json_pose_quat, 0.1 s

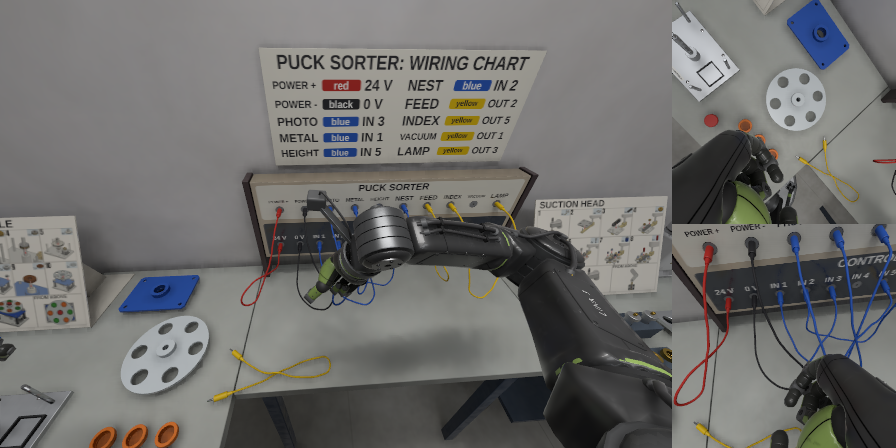R 398 -62 235, 1 63 -78, 74 -53 -42, 13, tips 17 27 107, 17 67 108, 6 43 75, -10 41 66, -21 40 59. L 349 304 327, -5 -87 -48, -37 -43 82, 14, tips 17 -26 107, 17 -67 107, 6 -44 74, -10 -40 66, -21 -39 60. Base. Head -17 36. Camera 107 -16 609, 77 -24 -59, -29 -96 1
{"right": {"position": [0.398, -0.062, 0.235], "rotation": [0.304, -0.863, -0.377, -0.141], "gripper": 0.013, "thumb": [0.017, 0.027, 0.107], "index": [0.017, 0.067, 0.108], "middle": [0.006, 0.043, 0.075], "ring": [-0.010, 0.041, 0.066], "little": [-0.021, 0.040, 0.059]}, "left": {"position": [0.349, 0.304, 0.327], "rotation": [0.503, 0.843, -0.174, 0.077], "gripper": 0.014, "thumb": [0.017, -0.026, 0.107], "index": [0.017, -0.067, 0.107], "middle": [0.006, -0.044, 0.074], "ring": [-0.010, -0.040, 0.066], "little": [-0.021, -0.039, 0.060]}, "base": [0.000, 0.000, 0.000], "head": [-0.297, 0.627]}

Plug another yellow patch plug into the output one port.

{"right": {"position": [0.397, -0.067, 0.235], "rotation": [0.307, -0.862, -0.376, -0.143], "gripper": 0.014, "little": [-0.022, 0.040, 0.059]}, "left": {"position": [0.348, 0.299, 0.328], "rotation": [0.500, 0.845, -0.175, 0.076], "thumb": [0.017, -0.027, 0.107], "middle": [0.006, -0.044, 0.075]}, "base": [0.000, 0.005, 0.018]}
